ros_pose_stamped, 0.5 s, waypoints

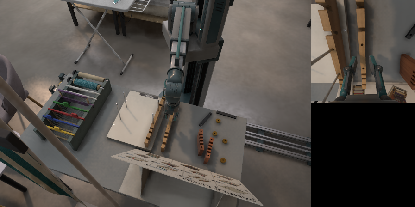R 270 567 91, 0 -1 -100, -88 48 -1, 34. Base. Camera 491 1189 1109, -13 -58 -81, -97 22 -1
pose: {position: {x: 0.2704, y: 0.5665, z: 0.0908}, orientation: {x: -0.510, y: 0.860, z: -0.003, w: 0.000}}
gripper: {position: 0.0335}
base: {forward: 0.0000, left: 0.0000, turn_left: 0.000}

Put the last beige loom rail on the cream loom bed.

pose: {position: {x: 0.2716, y: 0.5639, z: 0.0492}, orientation: {x: -0.510, y: 0.860, z: 0.004, w: 0.000}}
base: {forward: -0.0001, left: 0.0001, turn_left: 0.000}
